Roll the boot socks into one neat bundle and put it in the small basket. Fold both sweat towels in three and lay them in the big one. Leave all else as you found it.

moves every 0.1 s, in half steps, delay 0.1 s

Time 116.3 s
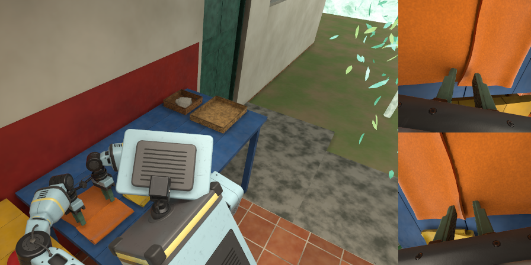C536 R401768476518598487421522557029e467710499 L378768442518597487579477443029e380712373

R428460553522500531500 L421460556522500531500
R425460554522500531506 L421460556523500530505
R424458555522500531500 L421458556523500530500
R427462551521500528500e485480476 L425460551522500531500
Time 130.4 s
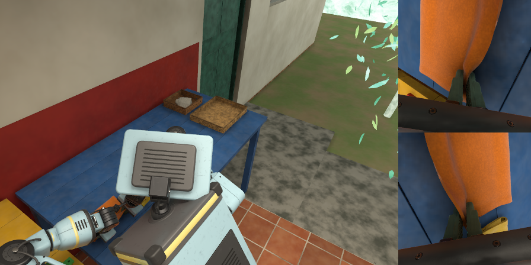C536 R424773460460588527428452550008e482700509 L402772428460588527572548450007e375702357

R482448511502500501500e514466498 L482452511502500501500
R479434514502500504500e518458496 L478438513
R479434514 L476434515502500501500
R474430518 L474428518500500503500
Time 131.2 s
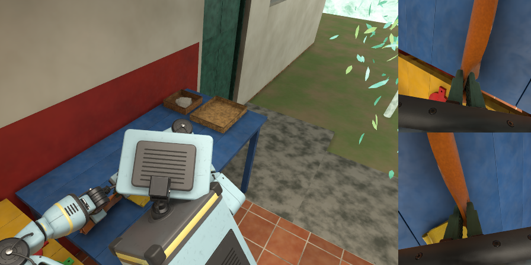C536 R414746466459587528429450549008e488687507 L392746434459587528571549450007e379688351

R472420521 L470418520e503492500
R482450514 L482450511e498506503
L493484502
hold
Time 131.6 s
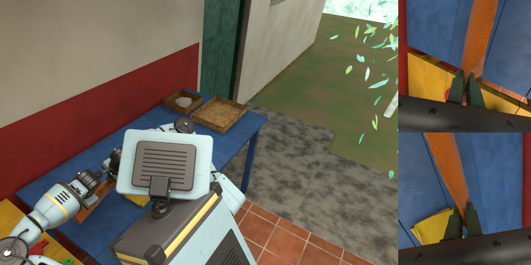C536 R409732470459587528428450549008e488685507 L388732437460587528571549450007e379687351

hold
hold
hold
L500500500
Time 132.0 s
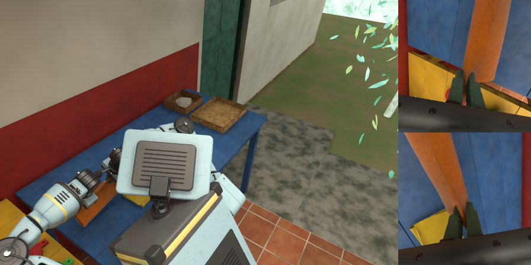C536 R409732470459587528429450549008e488685507 L387732437459587528571550450007e379687351

hold
hold
hold
hold
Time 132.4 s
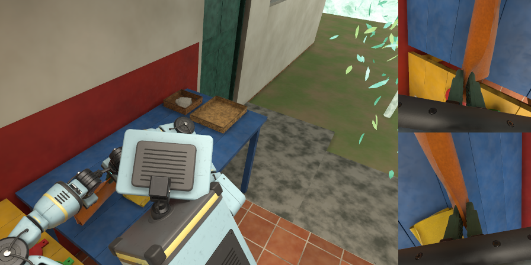C536 R409732470459587528429450549008e489685507 L387732437459587528571550450007e379687351

hold
hold
hold
hold
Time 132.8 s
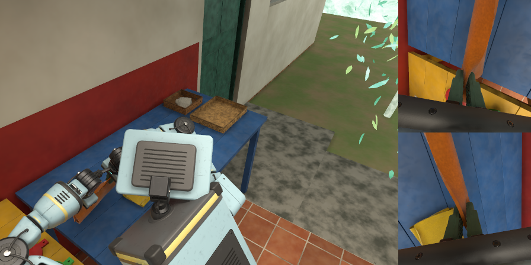C536 R409732470459587528429450549008e489685507 L387732437459587528571550450007e379687351

hold
hold
hold
hold
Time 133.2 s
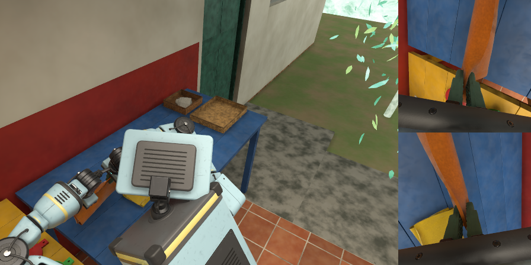C536 R409732470459587528429450549008e489685507 L387732437459587528571550450007e379687351

hold
hold
hold
hold
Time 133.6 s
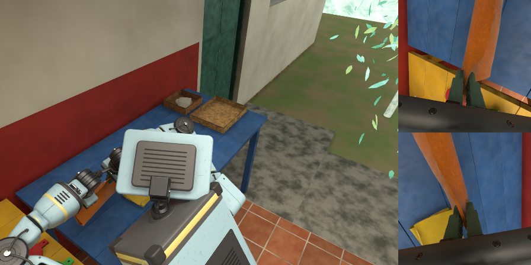C536 R409732470459587528429450549008e489685507 L387732437459587528571550450007e379687351

hold
hold
hold
hold
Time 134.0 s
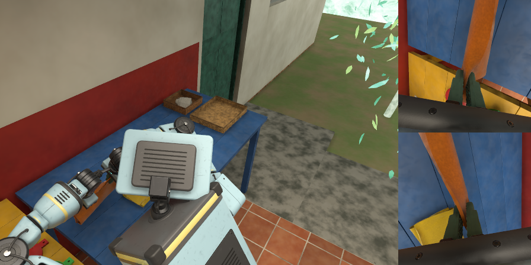C536 R409732470459587528429450549008e489685507 L387732437459587528571550450007e379687351

hold
hold
hold
hold
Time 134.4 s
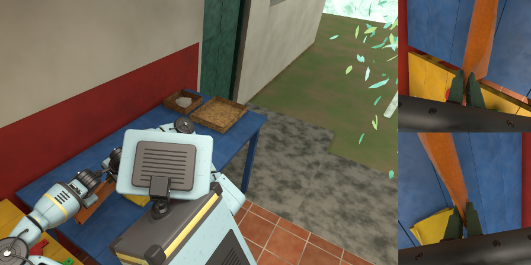C536 R409732470459587528429450549008e489685507 L387732437459587528571550450007e379687351

hold
hold
hold
B500498500
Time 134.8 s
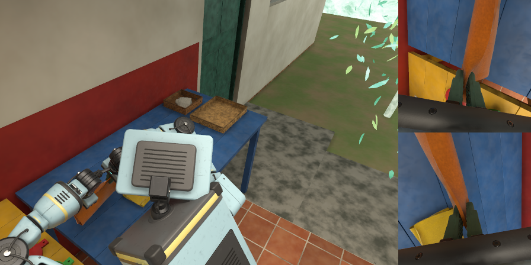C536 R409732470459587528429450549008e489685507 L387732437459587528571550450007e379687351

B500495500
B500490500
B500485500
B500480500
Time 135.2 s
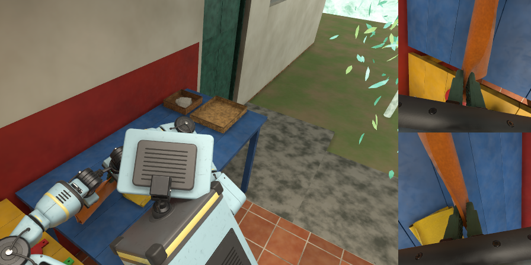C536 R411732472459587528429450549008e491685510 L389732439459587528571550451007e381687354

B500476500
B500473500
B500470499
B500467499
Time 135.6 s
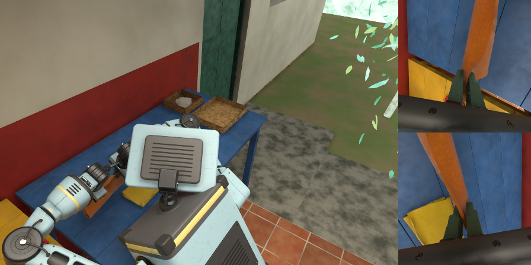C536 R417732481459587528429450549008e497685519 L395732448459587528571550450007e388687364

B500465500
B500464500
B500463500
B500462500
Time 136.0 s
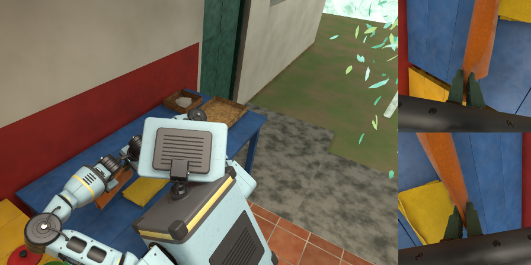C536 R426732494459587528429450549008e506685532 L404732461459587528571550450007e397687377

B500462500
B500464499
B500466499
B500468500
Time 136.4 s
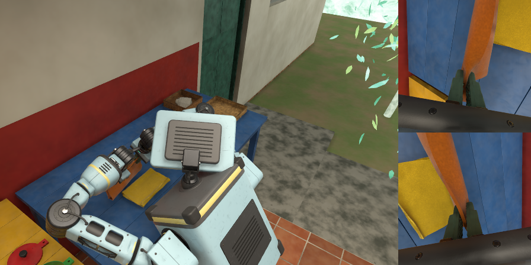C536 R435732507459587528429450549008e515685545 L413732475459587528571550450007e406687390

B500470500
B500473500
B500477500
B500481500
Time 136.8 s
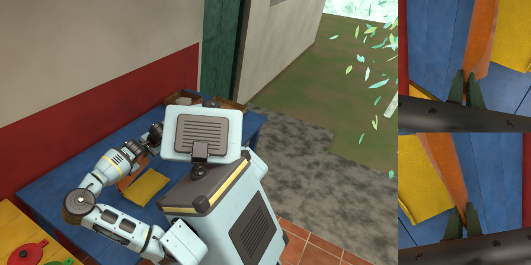C536 R442732517459587528429450549008e522685555 L420732485459587528571550450007e412687399

B500486499
B500490499
hold
hold
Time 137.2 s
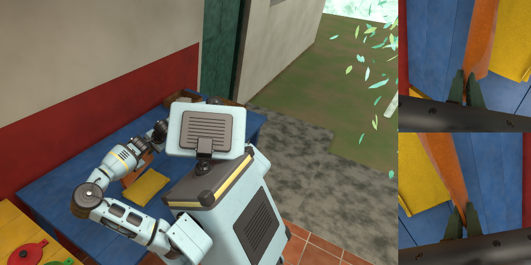C536 R446732522459587528429450549008e525685559 L424732490459587528571550450007e415687403

hold
hold
hold
R499506502 L500506503
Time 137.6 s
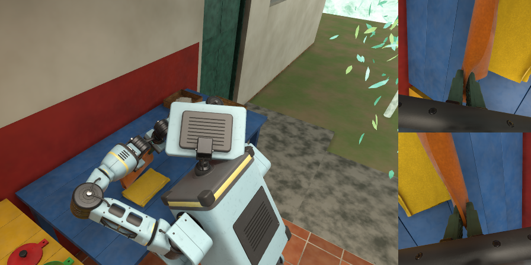C536 R446732522459587528429450549008e525685558 L423732489459587528571550450007e415687403

R495532504503496502500 L499532504500496503500
R492562507504494505500 L498562506502494504500
R504568501502496504500 L507570500504494505500
R518562489 L520564490
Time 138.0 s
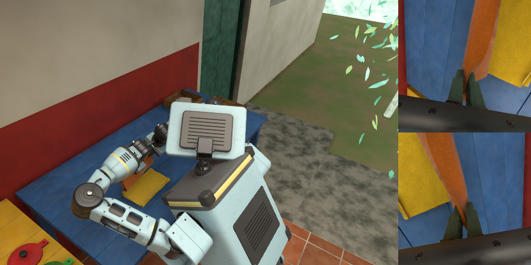C536 R445741523457586529429448547008e524691561 L423741490457586528572551453007e414692406

R533552479e502514507 L533554479e494516505
R538548476498498499500 L538550476500500497500e498512506
R538550476496498495500 L538550476496500492500
R532554477496500492500 L534552478494500491500
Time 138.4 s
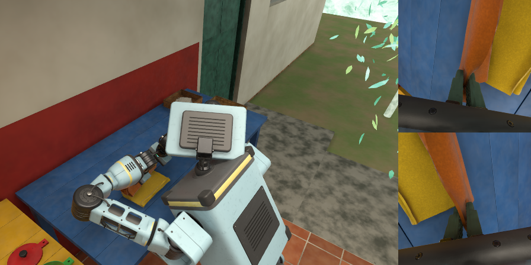C536 R452752518457586527428449547008e524695562 L431753486457586528572551453007e412696407

R526552482496500492500 L526552482494500491500
R522548484494500491500 L521548486494500491500
R518546489494500491500 L518544489494500491500
R515542494494500491522 L515540494494500491523
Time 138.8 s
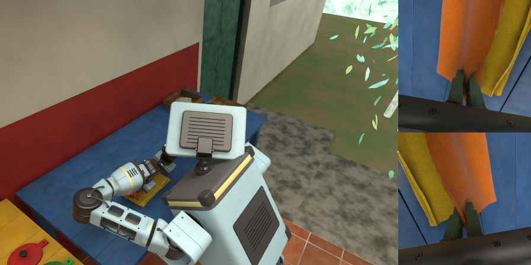C536 R457763514463589524425455549008e522700563 L436763482463590524575544451007e411701408

L508524496
R502502501 L503504500
Re503490500 L501496498
hold
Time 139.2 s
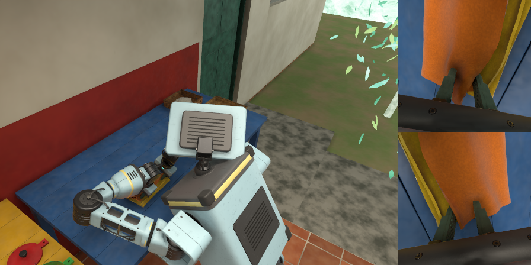C536 R459767514465591523424459549030e522701563 L438767482466591522577541451030e411703409

hold
hold
hold
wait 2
R510480493496500492500 L509480494496500495500
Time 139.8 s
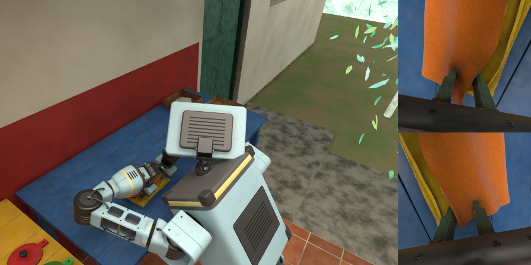C536 R459767514465591523424459549030e522701563 L438767482466591522577541451030e411703409

R520458487492500487509 L518460486493500490509e506472492
R522448487494500491500 L522448481493500490500
R523450490496500495526 L520450480496500495526
R522452494500500500500 L516452482500500500500
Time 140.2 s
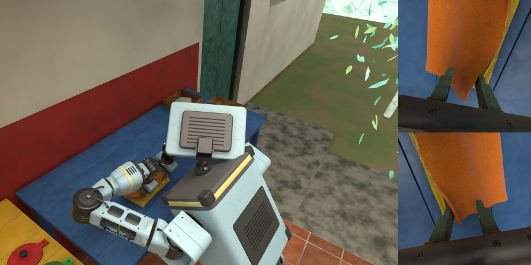C536 R462759512471594519421465551046e524696563 L441759479471594519579534449046e412697406

R521456498502500504500 L510458483502500504500
R514472498502500504500 L508474489
hold
hold
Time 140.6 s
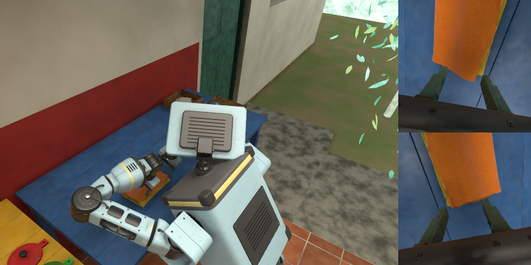C536 R466751511469593520422463550059e527692563 L443751476470593520578536449058e413694404

L497502500
hold
hold
hold
R498526499500498500505e496504499 L503526502500498500504
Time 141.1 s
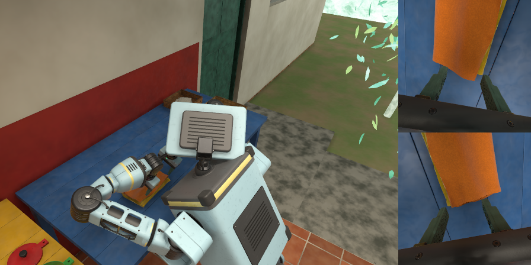C536 R466751511469593520422463550059e527692563 L443751476470593519578536449058e413694404

R498552496498496499503 L505550504500496500500
R498564496500494497500 L506562505500496500500
R500562497500494497500 L508562506500496500500e496526522
R502562497498494499500 L509562504500494497500e499526524
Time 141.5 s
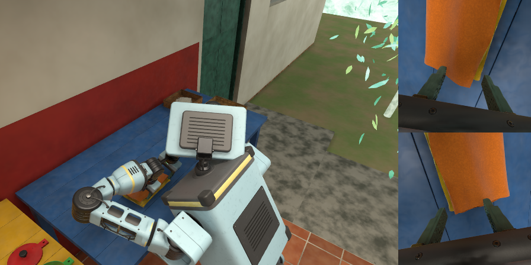C536 R465762511470594519420465548064e524698563 L444762476469593519580536451062e412699409

R501558498500496500485 L508558503500494500485
R494536501502498507500 L498538506505498506500
R488512506508498513483 L490514507508500513472
R487502508510500517500 L488502506508500516500
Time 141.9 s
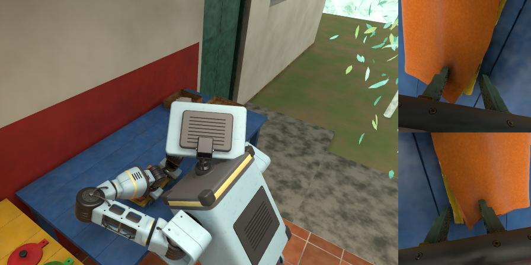C536 R465771511467592519420462546042e523703564 L444771478466592520580539455041e412703413

R487502508510500517488 L488504506508500516489
R486504509510500517500 L487506508508500516500
R490504507510500517500 L489506504509500514500
R494504505 L492506504506500509500
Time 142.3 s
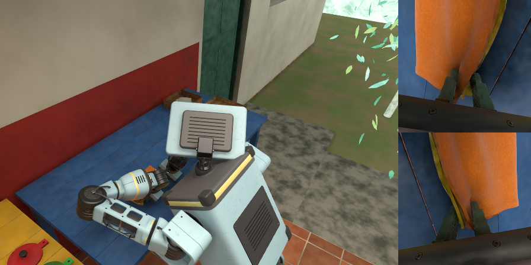C536 R462771512455586525425448542024e522704564 L442771479455586526574552458025e413703415

R495504504502500504500
R498504503
R499504502500500500476 L497504500500500500475
hold
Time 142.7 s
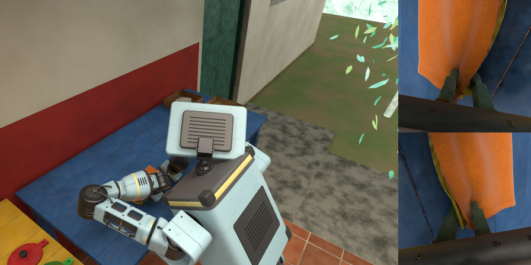C536 R462771512452583527427445541022e521704564 L442771480453584528573555459024e413703415

L496506499
hold
hold
hold
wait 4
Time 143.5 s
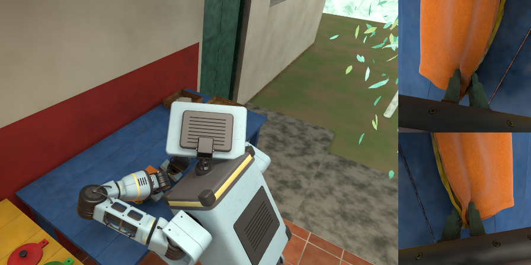C536 R462771512452583527427445541014e521704564 L442771480453583529573555459015e413703415

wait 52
R488480509500502497500 L489484502495500496500
R479454514498502493500 L479458504494500495500
R472438517496500495500e517458498 L476442509495500496500e505462476
R474434515498500496500 L476434512497500498500e505458476
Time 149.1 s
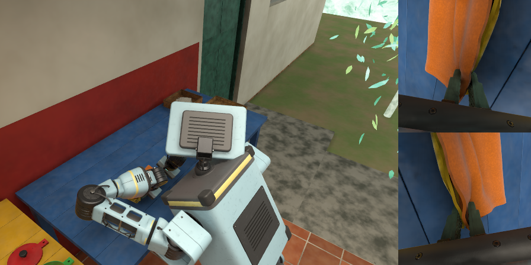C536 R458763514455586525426448542013e524699563 L439764481455585526574552458014e413699412

R476428515 L476428515497500498500
R475422514500500497500 L475422516
R475416514 L475416514498500499500
R478412513 L473410512
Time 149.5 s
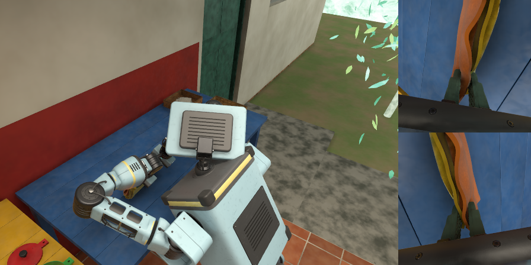C536 R452747517457587525424450542013e526691562 L433747484457587525575550457014e414691407

R478412513 L476408512e515458484
R475412514e499484492 L479408512
R476410515 L477410510
R479418514 L477420510
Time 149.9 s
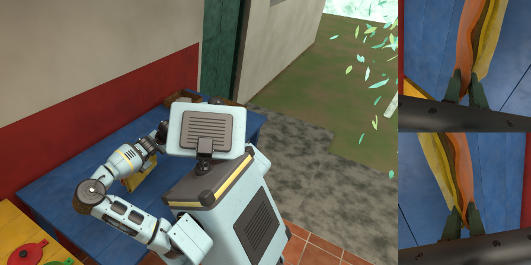C536 R448727520457587525424450542013e527687560 L428727487457587525575550457014e417683405

R487448508 L485450506
R495482504
hold
hold
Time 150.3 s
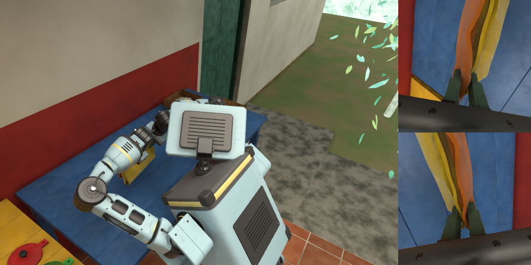C536 R446721521457587525424450542013e526684559 L427721488457587525575550457014e418681405

hold
hold
hold
hold
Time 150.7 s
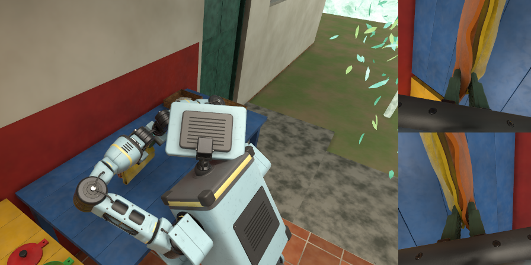C536 R446721521457587525424450542013e526684559 L427721488457587525575550457014e418681405

hold
hold
hold
hold
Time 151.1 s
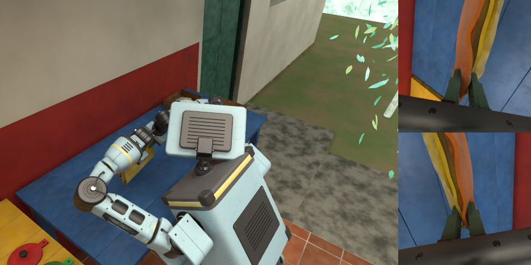C536 R446721521457587525424450542013e526684559 L427721488457587525575550457014e418681405

hold
hold
hold
hold
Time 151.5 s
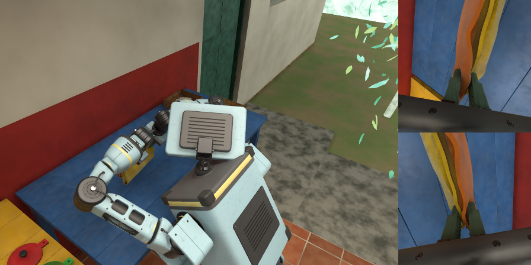C536 R446721521457587525424450542013e526684559 L427721488457587525575550457014e418681405

hold
hold
hold
hold
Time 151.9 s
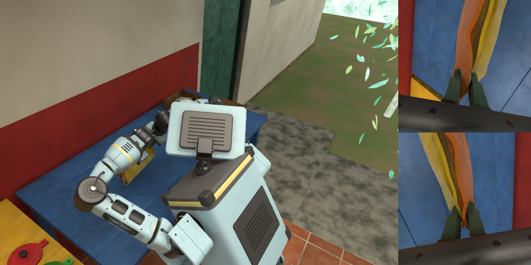C536 R446721521457587525424450542013e526684559 L427721488457587525575550457014e418681405

hold
hold
hold
hold
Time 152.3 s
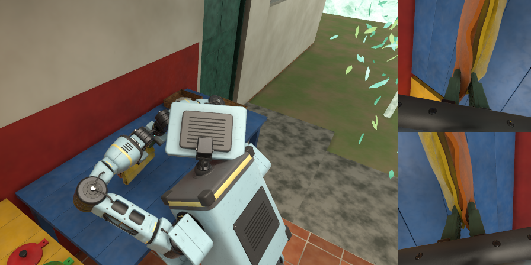C536 R446721521457587525424450542013e526684559 L427721488457587525575550457014e418681405

hold
hold
hold
hold
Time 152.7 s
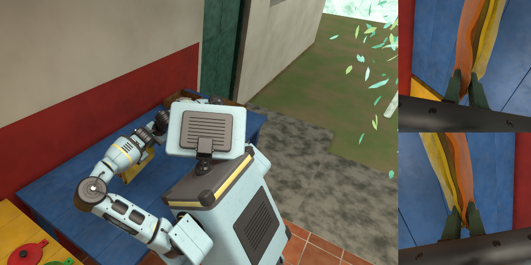C536 R446721521457587525424450542013e526684559 L427721488457587525575550457014e418681405

hold
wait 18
B500499500
B500497500
B500495500
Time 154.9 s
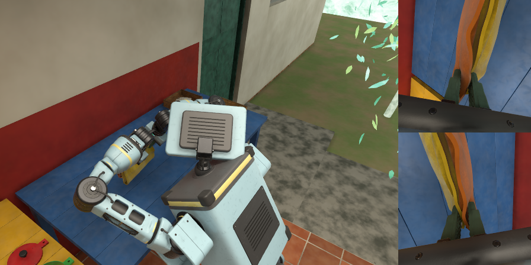C536 R446721521457587525424450542013e527684559 L427721488457587525575550457014e419681405

B500493500
B500491500
B500489500
B500488500
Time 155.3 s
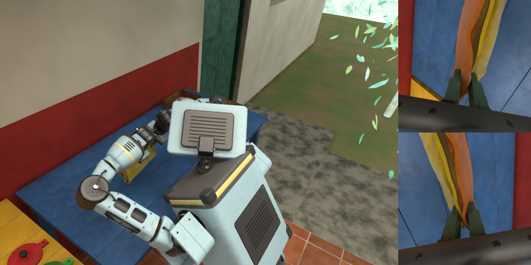C536 R448721524457587525424450542013e529684562 L429721491457587525575550457014e421681408

B500486500
B500485500
B500483500
B500481500
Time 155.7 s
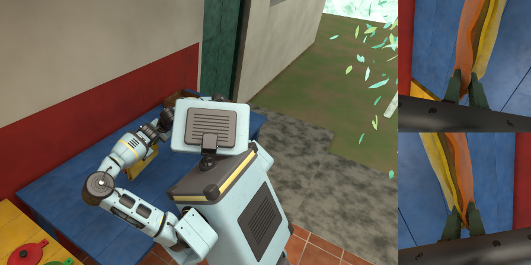C536 R451721529457587525424450542013e533684567 L432721496457587525575550457014e424681413

B500480500
B500479500
B500477499
B500475499
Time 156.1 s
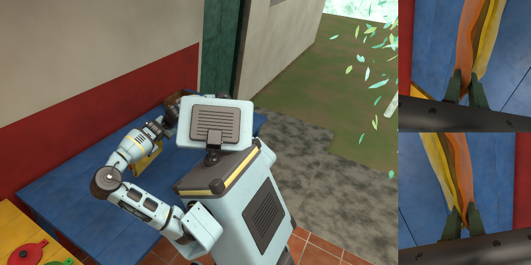C536 R456721537457587525424450542013e538684575 L437721503457587525575550457014e430681421

B500474500
B500473500
B500471500
B500470500
